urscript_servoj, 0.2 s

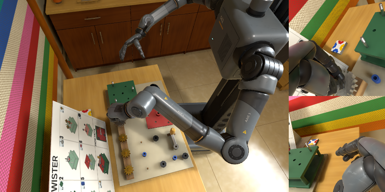R joints 20 71 -41 104 -65 23 -169, 526 -115 116, -9 80 -60, 100 9 -3, 96, tips 17 -13 122, 29 106 123, 6 107 125, -18 107 121. L joints 18 52 -16 115 49 -73 16, 585 264 121, 0 0 -100, -94 34 0, 0, tips 17 -41 123, 24 -51 124, 6 -57 125, -13 -42 57. Torso joints 631. Base. Camera 508 615 827, -4 -55 -84, -100 4 2
servoj([0.3536, 1.2307, -0.7238, 1.8148, -1.1266, 0.4058, -2.9446]) # right
rq_move(0) # right
set_thumb([0.017, -0.013, 0.122]) # right
set_index([0.029, 0.106, 0.123]) # right
set_middle([0.006, 0.107, 0.125]) # right
set_ring([-0.018, 0.107, 0.121]) # right
servoj([0.3214, 0.9055, -0.2762, 2.0074, 0.8506, -1.2723, 0.2839]) # left
rq_move(255) # left
set_thumb([0.017, -0.041, 0.123]) # left
set_index([0.024, -0.051, 0.124]) # left
set_middle([0.006, -0.057, 0.125]) # left
set_ring([-0.013, -0.042, 0.057]) # left
set_torso([0.631])
set_base([0.000, 0.000, 0.0000])

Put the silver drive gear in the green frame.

servoj([0.3524, 1.2313, -0.7231, 1.8157, -1.1262, 0.4056, -2.9449]) # right
servoj([0.3525, 0.9246, -0.2481, 2.0281, 0.8905, -1.3227, 0.2952]) # left
set_thumb([0.018, -0.054, 0.118]) # left
set_index([0.024, -0.046, 0.122]) # left
set_middle([0.006, -0.047, 0.120]) # left
set_ring([-0.013, -0.042, 0.056]) # left
